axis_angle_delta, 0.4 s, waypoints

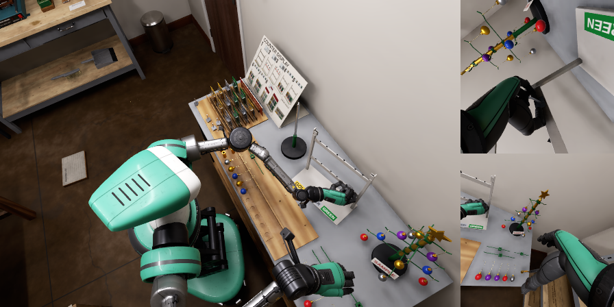R 506 -310 433, 0 0 -100, 100 0 0, 96, tips 15 -12 123, 21 106 124, 4 106 125, -13 107 122, -28 104 102. L 759 35 152, 83 53 -15, -54 84 0, 9, tips 18 -30 106, 18 -63 108, 6 -45 63, -10 -43 56, -22 -41 51. Base. Camera 354 -393 1301, -5 51 -86, 98 -12 -13

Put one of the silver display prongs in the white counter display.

right position: 0.0 0.0 0.0
left position: 0.0 0.0 -0.5; rotation: 0.49 -0.84 0.23 2.6; gripper: 0.0; thumb: 0.0 -0.4 -0.2; index: 0.1 0.6 -0.2; middle: 0.0 0.0 0.0; ring: 0.0 0.1 0.0; little: 0.0 0.0 0.0
base: 0.0 0.0 0.0
